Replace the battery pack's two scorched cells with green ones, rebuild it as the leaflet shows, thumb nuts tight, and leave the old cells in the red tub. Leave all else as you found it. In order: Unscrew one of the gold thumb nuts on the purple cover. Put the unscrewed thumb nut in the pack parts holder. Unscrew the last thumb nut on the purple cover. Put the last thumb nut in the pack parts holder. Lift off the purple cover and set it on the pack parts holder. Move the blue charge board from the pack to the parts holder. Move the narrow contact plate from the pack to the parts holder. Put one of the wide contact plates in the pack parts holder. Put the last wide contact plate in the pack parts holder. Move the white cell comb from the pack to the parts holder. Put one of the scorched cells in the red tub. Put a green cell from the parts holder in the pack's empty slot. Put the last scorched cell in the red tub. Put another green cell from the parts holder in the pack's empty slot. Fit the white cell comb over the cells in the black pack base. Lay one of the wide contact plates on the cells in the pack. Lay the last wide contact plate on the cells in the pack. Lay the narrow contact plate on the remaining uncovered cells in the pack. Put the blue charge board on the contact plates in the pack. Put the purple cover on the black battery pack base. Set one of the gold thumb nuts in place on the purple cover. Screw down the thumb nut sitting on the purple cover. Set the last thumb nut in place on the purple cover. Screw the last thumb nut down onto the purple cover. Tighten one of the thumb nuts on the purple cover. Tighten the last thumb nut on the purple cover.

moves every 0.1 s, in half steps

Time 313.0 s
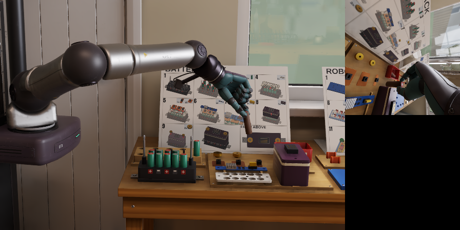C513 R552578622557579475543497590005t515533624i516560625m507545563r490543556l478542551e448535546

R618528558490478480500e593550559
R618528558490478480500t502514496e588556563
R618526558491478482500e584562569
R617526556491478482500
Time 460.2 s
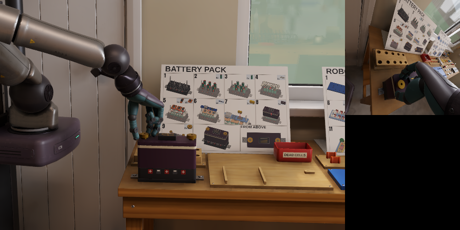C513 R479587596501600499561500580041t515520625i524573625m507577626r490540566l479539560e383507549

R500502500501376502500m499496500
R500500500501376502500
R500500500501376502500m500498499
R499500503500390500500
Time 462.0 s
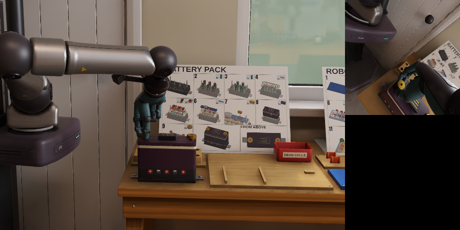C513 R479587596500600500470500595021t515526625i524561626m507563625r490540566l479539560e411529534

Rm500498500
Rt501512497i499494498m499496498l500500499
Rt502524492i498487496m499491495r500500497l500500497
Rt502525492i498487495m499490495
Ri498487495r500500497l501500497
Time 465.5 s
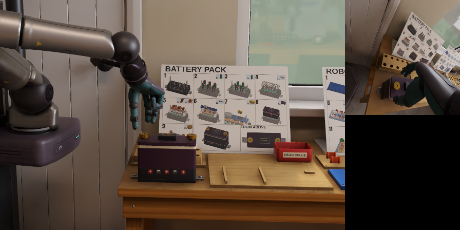C513 R477577595500600500545500589074t514504625i523594625m506592626r490541561l478540555e385513544

R462402480500486500500i501506500r500500502l500500502
R465418481500488500500t500498500r500500502l500500503
R474438486500490500500i500499500r500500502l501500502
R484464491501494502500r500500502l501500502
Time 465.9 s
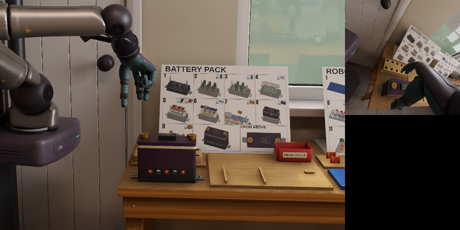C513 R472563592501600500539500592091t515494624i524600625m506599626r490541563l478540558e378513545

hold
hold
Rr500499501l500499501
hold
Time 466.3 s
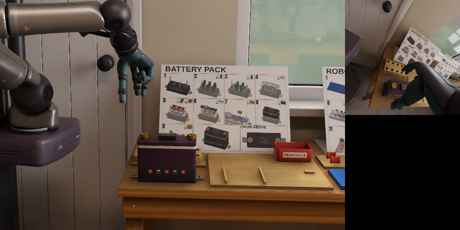C513 R471560591500600500538500593090t515494624i524599625m506599626r490541565l479539559e378513546

Rr500499501
hold
hold
hold
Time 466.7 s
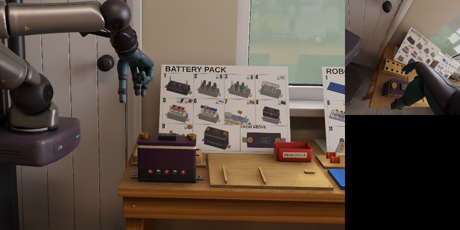C513 R471560591500600500538500593090t515494624i524599625m506599626r490540566l478539560e378513546

hold
hold
hold
hold
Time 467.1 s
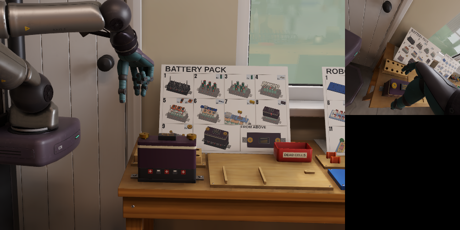C513 R471560591500600500538500593090t515494624i524599625m506599626r490540566l478539560e378513546

done
